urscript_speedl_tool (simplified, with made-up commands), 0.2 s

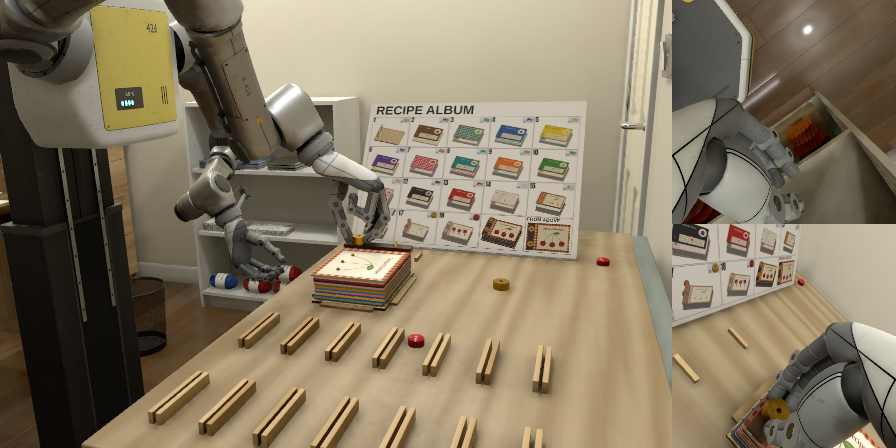R 28 275 995, 0 100 1, 100 0 -9, 16, tips 16 34 134, 26 67 135, 6 65 135, -11 46 60. L -151 446 1363, 87 34 -34, 32 -94 -12, 14, tips 16 -36 134, 25 -66 136, 6 -66 135, -11 -67 131. Base. Camera 1198, -1 25 97, 100 4 0

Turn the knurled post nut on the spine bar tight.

right: speedl(in_tool([0.003, 0.003, -0.001, 0.01, 0.00, 1.63]), a=5)
right: rq_move(254)
right: set_thumb([0.000, -0.005, 0.003])
right: set_index([0.000, 0.000, 0.000])
right: set_middle([0.000, 0.000, 0.000])
right: set_ring([0.000, 0.000, 0.000])
left: speedl(in_tool([0.000, 0.000, 0.000, 0.00, 0.00, 0.00]), a=5)
left: rq_move(220)
left: set_thumb([0.000, 0.000, 0.000])
left: set_index([0.000, 0.000, 0.000])
left: set_middle([0.000, 0.000, 0.000])
left: set_ring([0.000, 0.000, 0.000])
set_base([0.000, 0.000, 0.00])
